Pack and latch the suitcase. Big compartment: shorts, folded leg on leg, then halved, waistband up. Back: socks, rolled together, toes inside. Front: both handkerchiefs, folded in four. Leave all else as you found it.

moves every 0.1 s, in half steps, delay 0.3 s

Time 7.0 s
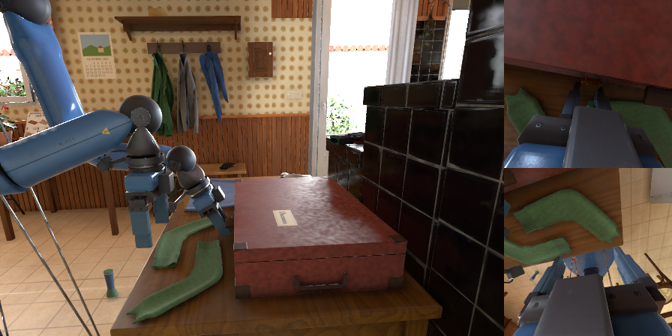C514 R447565380500600500500500400094e375525352 L480588428544590503505501400028e376525446

L494496499499500522500
L494496499499500522500
L494496499499500522500
L494496499499500522500
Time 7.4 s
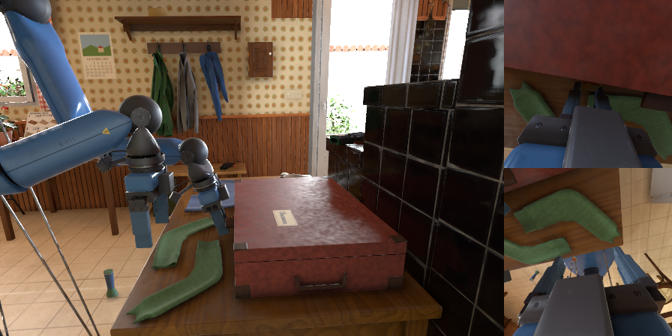C514 R447565380500600500500500400094e375525352 L478587428527596502504501400028e383523445

L494496499499500520500
hold
hold
L500500500
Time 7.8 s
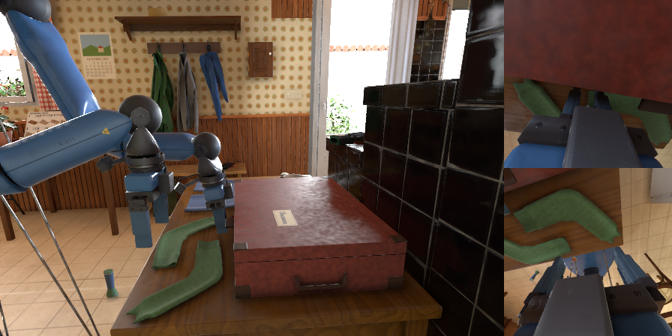C514 R447565380500600500500500400094e375525353 L477586428511599501504501400028e391520444

L498498500499500504500
L496496501499500508500
L496494499500500510500
L494494499500500510500
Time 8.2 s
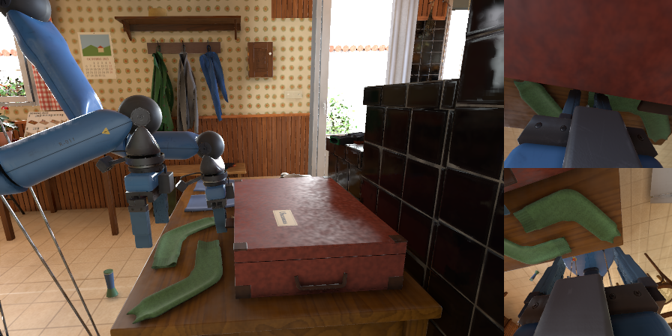C514 R447565380500600500500500400094e375525352 L477586428508600501504501400028e393519444

L494492499500500510500
L494492499499500508500
L496490501499500508500
L496490501499500508500
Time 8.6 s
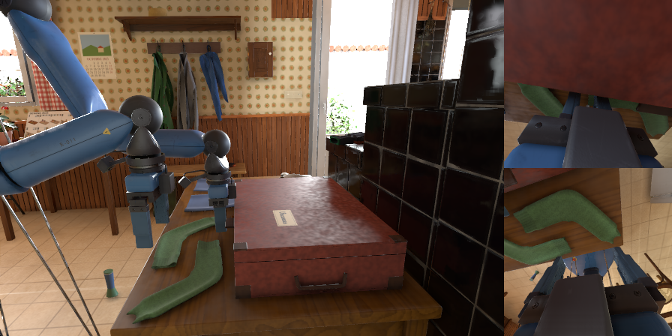C514 R448565380500600500500500400094e375525352 L476585428500600501504501400028e397517443

L496488501499500508500
L496488501499500508500
L496488501500498510500
L498488500499498508500
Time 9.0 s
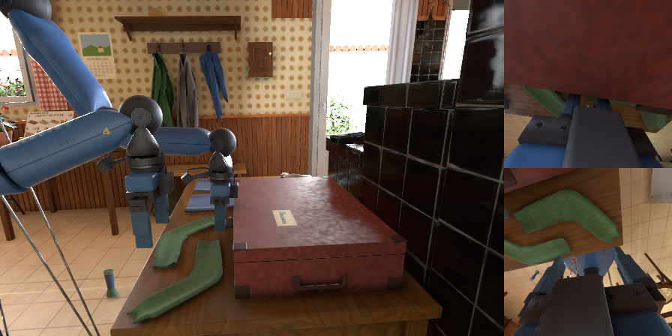C514 R448565380500600500500500400094e375525352 L475584428492600500504501400028e401514443

L498488500499500508500
L498488498499500508500
L498488500499498508500
L500488500499498508500
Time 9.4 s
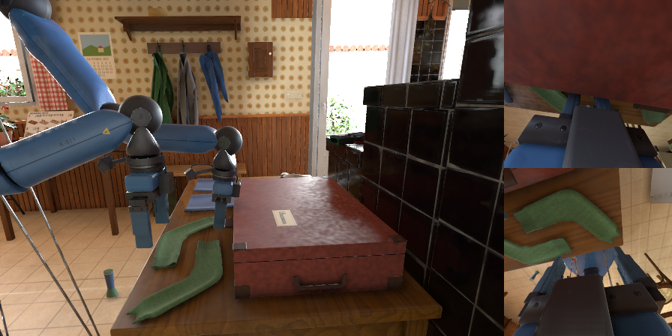C514 R448565380500600500500500400094e375525352 L474583428484599500504501400028e405512442

L500492500
L500494500500500500500
hold
hold
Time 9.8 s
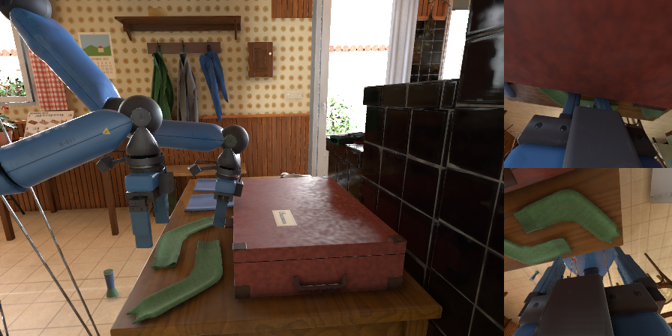C514 R448565380500600500500500400094e375525352 L474581428477597500504501400028e409509442

L500498500500500500500
hold
hold
hold
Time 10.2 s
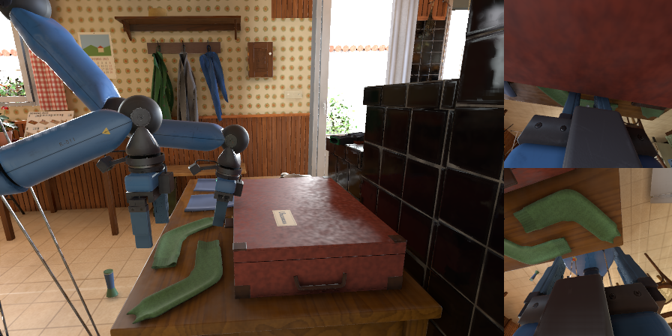C514 R448565380500600500500500400094e375525352 L474581428477597500504501400028e410508442

hold
hold
hold
hold
hold
L500500500500500500522
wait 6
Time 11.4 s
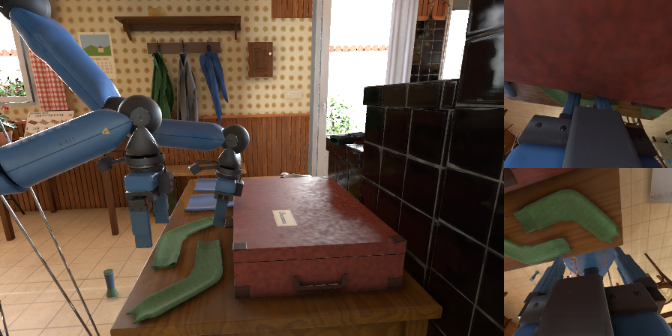C514 R447565380500600500500500400094e375525352 L474581428476597500504501400028e410508442

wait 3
L482490501499500492500
L462480502500500484500
L443476511501500480500
L435476522499500480500
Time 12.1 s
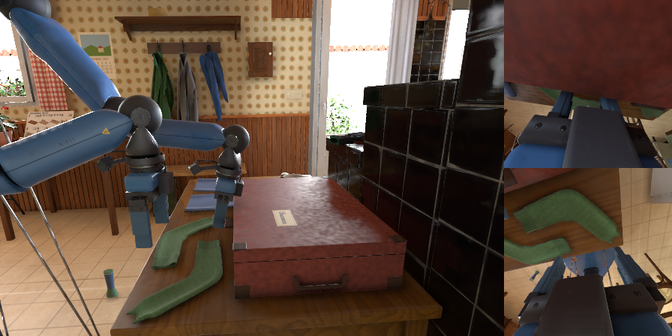C514 R447565380500600500500500400094e375525352 L474581428476597500504501400050e410508442

R498498500 L436484542500502488500
L441494562501502496500
L444498569500502498500
L444498571500502498500
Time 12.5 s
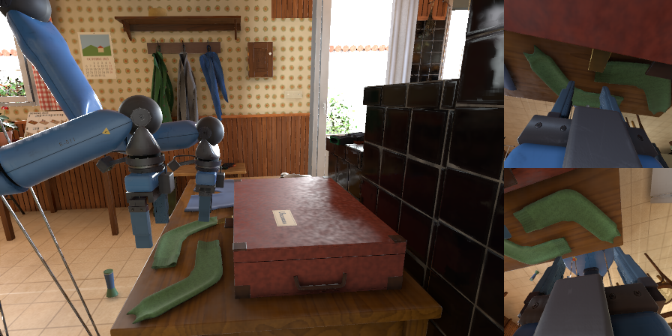C514 R447565380500600500500500400094e375525352 L463576430490600499504500400050e390520445

L444496569502502498500
L444496567502502498500
L444496567500502498500
L444496567500502498500
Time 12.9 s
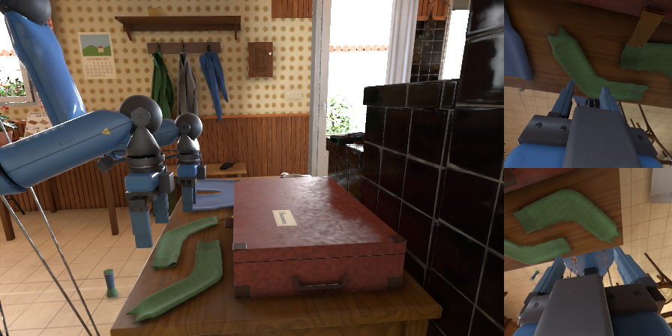C514 R448565380500600500500500400094e375525352 L450575445493600499502500400050e374526450

L444498567502502498500
L444498567502502498500
L444496569502502498500
L446496569502502498500
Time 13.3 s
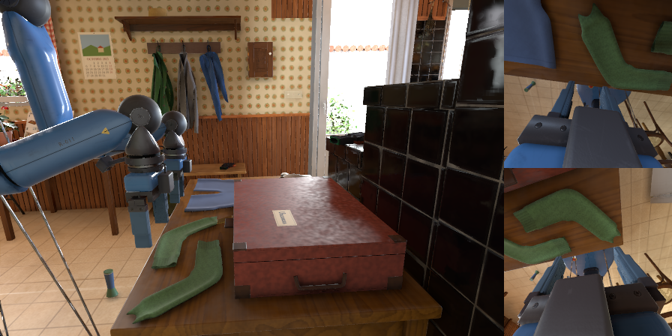C514 R447565380500600500500500400094e375525352 L438574459496600499501499400050e361528452

L446496567502502498500
L447496565502502498500
L458498553
L471500537
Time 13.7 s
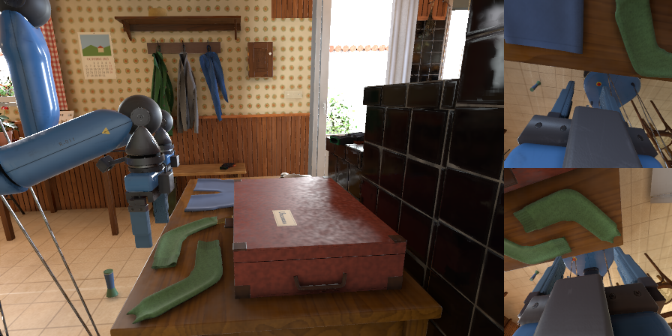C514 R447565380500600500500500400094e375525352 L425573474498600500499500400050e351528450

L487500518
hold
L500498500500502500500
L500500500
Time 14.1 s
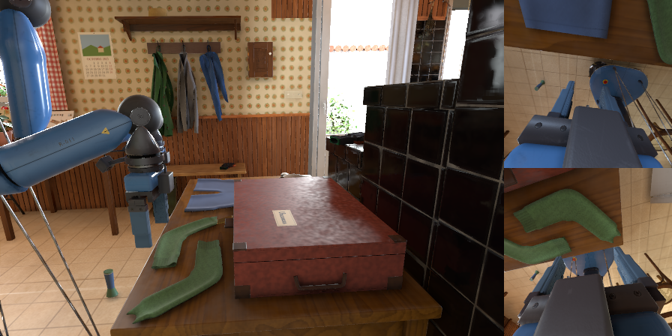C514 R447565380500600500500500400094e375525352 L415573486499600500498500400050e347527447

hold
hold
B503506501
B508516502
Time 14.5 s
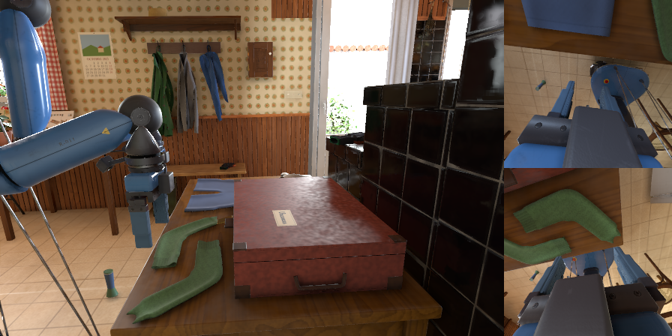C514 R447565380500600500500500400094e375525352 L415573486499600500497500400050e347527447

B513527504
B517537505
B521546506
B525552507
